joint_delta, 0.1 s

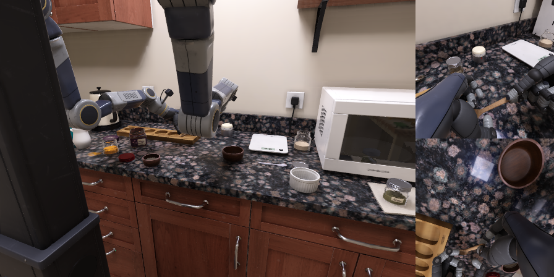R joints -12 27 10 66 24 -87 108, 536 -30 105, 21 89 -40, -16 -38 -91, 0, tips 15 40 124, 16 55 125, 6 45 63, -10 42 56, -22 41 51. L joints -7 21 2 66 38 -54 -9, 553 23 85, -12 -54 -83, -98 21 0, 22, tips 17 -21 106, 17 -72 108, 6 -44 74, -10 -41 65, -22 -39 59. Torso joints 825. Base. Camera -315 -395 409, 88 33 -35, 35 -94 -1

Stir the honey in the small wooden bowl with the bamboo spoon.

R500500500500500500500501t502509497i501491497m500500500r500500500l500500500 L513505504524495467505501t500500500i500500500m500500500r500500500l500500500 B500500500
